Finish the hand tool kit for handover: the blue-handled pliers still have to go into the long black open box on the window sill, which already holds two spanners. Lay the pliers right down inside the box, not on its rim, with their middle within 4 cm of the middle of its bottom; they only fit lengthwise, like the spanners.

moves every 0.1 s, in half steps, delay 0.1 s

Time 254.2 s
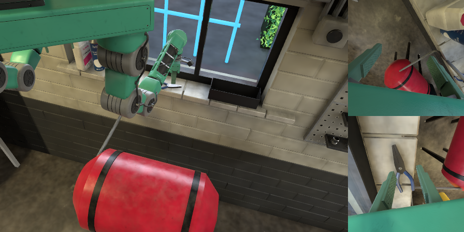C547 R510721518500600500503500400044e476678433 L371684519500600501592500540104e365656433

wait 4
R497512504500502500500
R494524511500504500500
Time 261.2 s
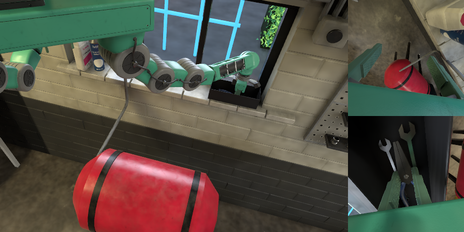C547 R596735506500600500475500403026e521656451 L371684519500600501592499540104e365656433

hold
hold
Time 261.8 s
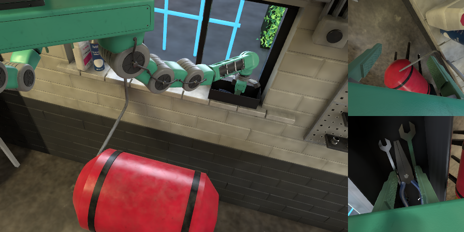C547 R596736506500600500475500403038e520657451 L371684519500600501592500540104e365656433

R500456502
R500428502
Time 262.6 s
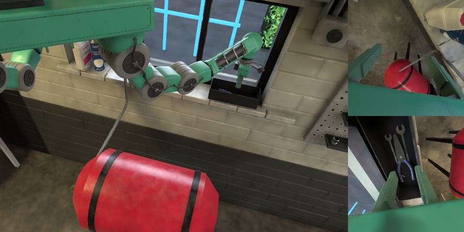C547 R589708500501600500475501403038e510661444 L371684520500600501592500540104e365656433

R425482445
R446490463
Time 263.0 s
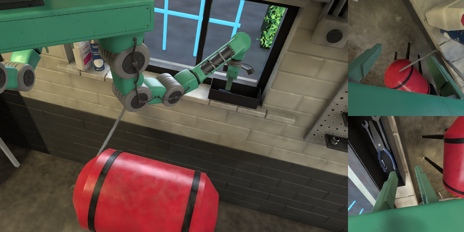C547 R575705491501600500475501403038e501666437 L371684519500600501592500540104e365656433

hold
hold
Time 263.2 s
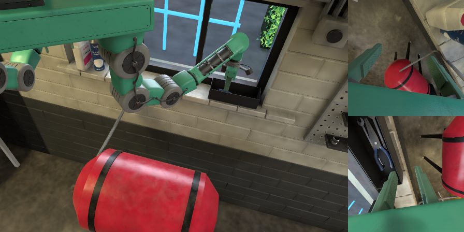C547 R574704490500600500475500403038e500666437 L371684519500600501592500540104e365656433

hold
hold
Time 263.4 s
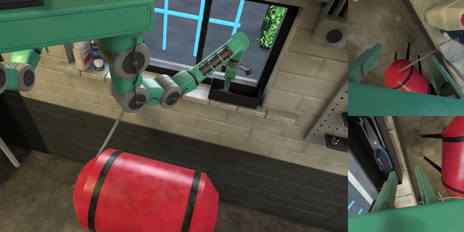C547 R574705490500600500475500403038e500666437 L371684519500600501592500540104e365656433

hold
R500500498
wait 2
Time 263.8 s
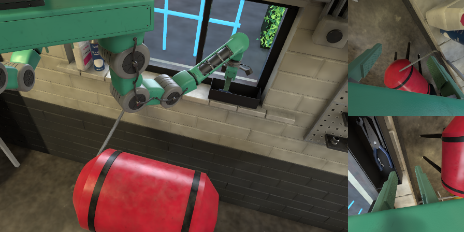C547 R574705490500600500475500403038e500666437 L371684519500600501592500540104e365656433

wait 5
R498500500
hold
hold
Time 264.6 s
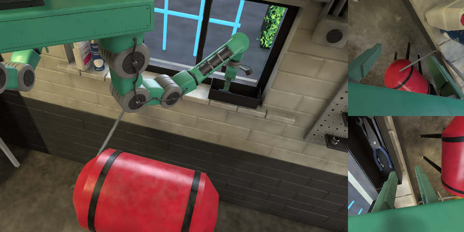C547 R574705490500600500475500403038e500666437 L371684519500600501592500540104e365656433

hold
hold
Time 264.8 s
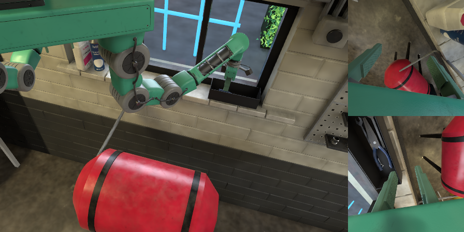C547 R574705490500600500475500403038e500666437 L371684519500600501592500540104e365656433

hold
hold
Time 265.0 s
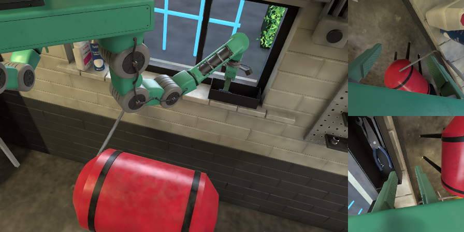C547 R574705490500600500475500403038e500666437 L371684519500600501592500540104e365656433

hold
hold
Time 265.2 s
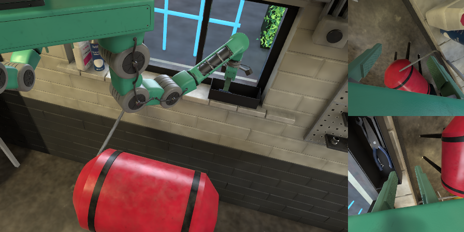C547 R574705490500600500475500403038e500666437 L371684519500600501592500540104e365656433

done
